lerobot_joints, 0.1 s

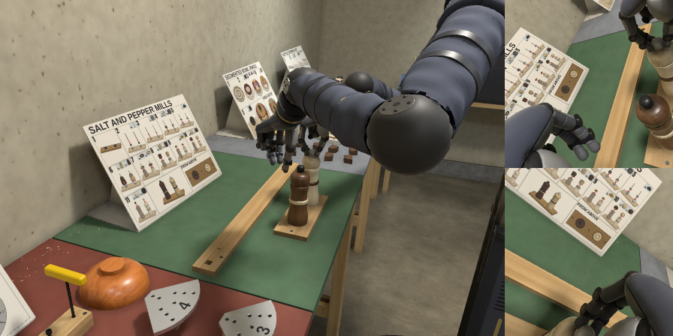R joints 23 19 -64 120 -6 -100 69, 405 -29 174, 0 0 -100, 99 -10 0, 10, tips 15 34 124, 24 58 124, 5 59 124, -10 43 56, -22 41 51. L joints 22 65 -43 128 53 -54 12, 413 202 225, 0 0 -100, -74 67 0, 31, tips 15 -24 125, 24 -69 125, 6 -70 125, -10 -41 66, -22 -39 60. Torso joints 884. Base. Camera 119 1014 579, 38 -84 -39, -91 -41 2
{"right_j1.pos": 23.2, "right_j2.pos": 18.6, "right_j3.pos": -63.5, "right_j4.pos": 119.6, "right_j5.pos": -5.9, "right_j6.pos": -100.3, "right_j7.pos": 68.6, "right_grip.pos": 10, "right_thumb_x.pos": 15.3, "right_thumb_y.pos": 34.1, "right_thumb_z.pos": 123.7, "right_index_x.pos": 24.1, "right_index_y.pos": 58.1, "right_index_z.pos": 124.4, "right_middle_x.pos": 5.2, "right_middle_y.pos": 59.3, "right_middle_z.pos": 124.4, "right_ring_x.pos": -10.0, "right_ring_y.pos": 42.9, "right_ring_z.pos": 55.8, "right_little_x.pos": -21.7, "right_little_y.pos": 41.5, "right_little_z.pos": 50.7, "left_j1.pos": 21.8, "left_j2.pos": 64.6, "left_j3.pos": -43.0, "left_j4.pos": 128.1, "left_j5.pos": 53.1, "left_j6.pos": -54.0, "left_j7.pos": 11.8, "left_grip.pos": 32, "left_thumb_x.pos": 14.7, "left_thumb_y.pos": -24.0, "left_thumb_z.pos": 124.7, "left_index_x.pos": 24.3, "left_index_y.pos": -69.5, "left_index_z.pos": 125.4, "left_middle_x.pos": 5.9, "left_middle_y.pos": -69.7, "left_middle_z.pos": 125.2, "left_ring_x.pos": -10.3, "left_ring_y.pos": -40.6, "left_ring_z.pos": 66.0, "left_little_x.pos": -21.6, "left_little_y.pos": -38.6, "left_little_z.pos": 59.8, "t1.pos": 884.2, "forward.pos": 0.0, "left.pos": 0.0, "turn_left.pos": 0.0}

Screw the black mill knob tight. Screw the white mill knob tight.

{"right_j1.pos": 23.1, "right_j2.pos": 18.5, "right_j3.pos": -63.4, "right_j4.pos": 119.5, "right_j5.pos": -6.0, "right_j6.pos": -100.4, "right_j7.pos": 68.7, "right_grip.pos": 0, "right_thumb_x.pos": 15.3, "right_thumb_y.pos": 33.0, "right_thumb_z.pos": 123.8, "right_index_x.pos": 24.0, "right_index_y.pos": 59.1, "right_index_z.pos": 124.4, "right_middle_x.pos": 5.2, "right_middle_y.pos": 60.3, "right_middle_z.pos": 124.4, "right_ring_x.pos": -10.3, "right_ring_y.pos": 42.4, "right_ring_z.pos": 56.0, "right_little_x.pos": -21.2, "right_little_y.pos": 41.3, "right_little_z.pos": 50.8, "left_j1.pos": 21.9, "left_j2.pos": 64.6, "left_j3.pos": -43.1, "left_j4.pos": 128.0, "left_j5.pos": 53.2, "left_j6.pos": -54.0, "left_j7.pos": 11.6, "left_grip.pos": 31, "left_thumb_x.pos": 14.9, "left_thumb_y.pos": -24.1, "left_thumb_z.pos": 124.7, "left_index_x.pos": 24.7, "left_index_y.pos": -69.8, "left_index_z.pos": 125.4, "left_middle_x.pos": 5.9, "left_middle_y.pos": -69.8, "left_middle_z.pos": 125.1, "left_ring_x.pos": -10.4, "left_ring_y.pos": -40.1, "left_ring_z.pos": 66.3, "left_little_x.pos": -21.4, "left_little_y.pos": -38.6, "left_little_z.pos": 59.9, "t1.pos": 884.2, "forward.pos": 0.0, "left.pos": 0.0, "turn_left.pos": 0.0}
